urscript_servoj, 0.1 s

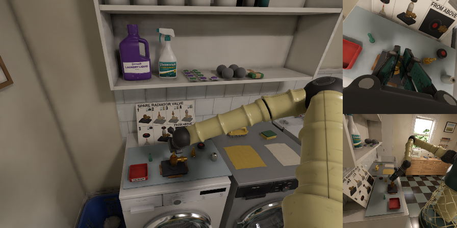R joints 131 64 29 125 45 56 93, 710 -417 168, 61 -19 -76, -29 -96 1, 11. Torso joints 735. Camera 128 -48 760, 75 -46 -49, -52 -85 0
servoj([2.2902, 1.1165, 0.5092, 2.1831, 0.7848, 0.9741, 1.6272])
rq_move(231)
set_torso([0.735])

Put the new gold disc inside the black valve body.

servoj([2.2809, 1.1151, 0.5093, 2.1804, 0.7769, 0.9707, 1.6342])
rq_move(254)
